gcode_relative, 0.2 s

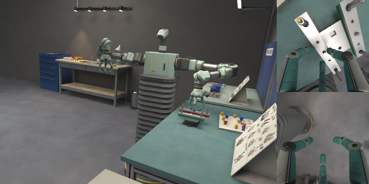R 283 -421 270, 0 0 -100, 1 -100 0, 63, tips 0 -39 147, 34 20 147, -34 20 147. L 345 365 91, 15 -1 -99, 98 -10 15, 41, tips 0 20 149, 28 -17 146, -27 -17 145. Base. Camera 1818 453 513, -92 -33 -23, -36 93 7

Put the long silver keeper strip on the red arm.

T1 G91 G1 X0.0 Y0.0 Z0.0 A0.0 B0.0 C0.0 S62.3
T2 G91 G1 X-8.9 Y7.7 Z13.6 A-0.1 B0.3 C2.5 S60.3
T2 M100 (thumb) 0.0 13.5 -1.0
T2 M100 (index) 8.0 -5.0 0.4
T2 M100 (middle) -8.4 -4.4 0.4
